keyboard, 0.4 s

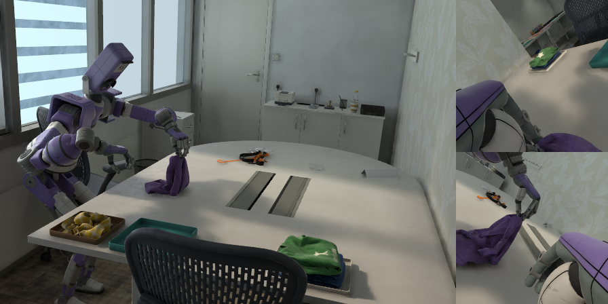R -411 588 1855, 27 94 21, 75 -34 56, 28, tips 15 25 124, 21 68 126, 4 68 125, -12 69 122. L -193 589 2111, 20 96 -20, -68 28 68, 0, tips 16 -36 125, 22 -51 126, 4 -52 125, -12 -47 122. Base. Camera 782, 1 26 97, 100 -6 0

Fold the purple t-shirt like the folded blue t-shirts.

L> d48 f47 s12 q2 x1
